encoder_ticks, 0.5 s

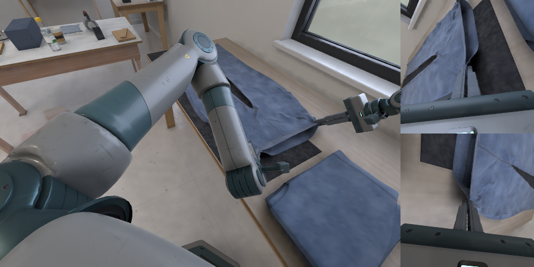R joints 81 33 -88 60 -67 57 -131, 817 -169 39, 22 57 -79, 45 66 60, 4. L joints 94 7 -126 136 28 -103 -91, 533 26 39, 81 -2 -58, -45 -66 -60, 4. Torso joints 629. Base. Head 29 49. Camera 125 37 551, 58 32 -75, 48 -88 0
2969,2418,1051,2732,1286,2699,560,4,3119,2127,617,3593,2363,876,1017,4,629,0,0,2048,2374,2602

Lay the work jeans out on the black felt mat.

2966,2411,1047,2724,1281,2701,559,0,3109,2131,610,3588,2348,885,1022,0,629,0,0,2048,2374,2602
